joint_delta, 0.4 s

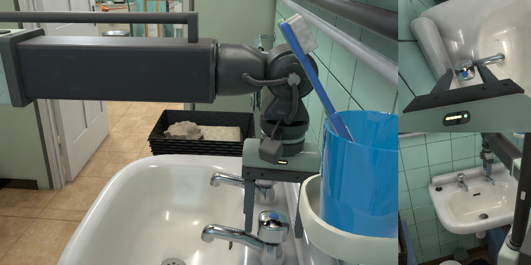R joints -46 240 0 -90 95, 577 547 129, 0 0 -100, -75 -66 0, 69. Torso joints 685. Camera 879 150 508, -72 57 -40, 62 78 0

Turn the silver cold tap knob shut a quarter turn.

R500500500500502500 T517
